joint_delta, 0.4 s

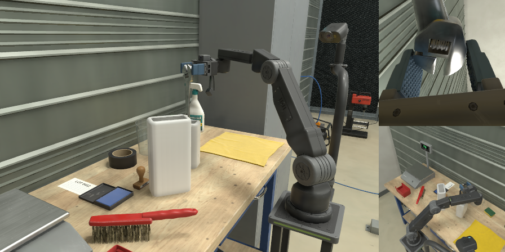R joints 34 32 56 90 104 -89, 489 -112 394, 33 94 0, -94 33 -1, 55. Camera -98 863 520, 49 -82 -29, -86 -52 1

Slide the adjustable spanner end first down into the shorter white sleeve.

R503511488501500501491
